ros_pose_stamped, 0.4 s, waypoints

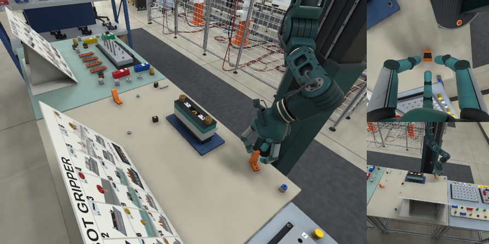R 234 305 70, 0 0 -100, -90 45 1, 35, tips 0 -26 153, 22 13 153, -23 13 153. Base. Camera 539 657 551, -13 -72 -68, -99 14 4
pose: {position: {x: 0.2335, y: 0.3054, z: 0.0698}, orientation: {x: 0.527, y: -0.850, z: -0.003, w: 0.001}}
gripper: {position: 0.0354}
thumb: {thumb_x: 0.0000, thumb_y: -0.0260, thumb_z: 0.1525}
index: {index_x: 0.0223, index_y: 0.0129, index_z: 0.1527}
middle: {middle_x: -0.0227, middle_y: 0.0131, middle_z: 0.1525}
base: {forward: 0.0000, left: 0.0000, turn_left: 0.000}

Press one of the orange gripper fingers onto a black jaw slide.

pose: {position: {x: 0.2332, y: 0.3048, z: 0.0552}, orientation: {x: 0.526, y: -0.850, z: -0.003, w: 0.000}}
gripper: {position: 0.0363}
thumb: {thumb_x: 0.0000, thumb_y: -0.0259, thumb_z: 0.1525}
index: {index_x: 0.0228, index_y: 0.0127, index_z: 0.1528}
middle: {middle_x: -0.0232, middle_y: 0.0130, middle_z: 0.1526}
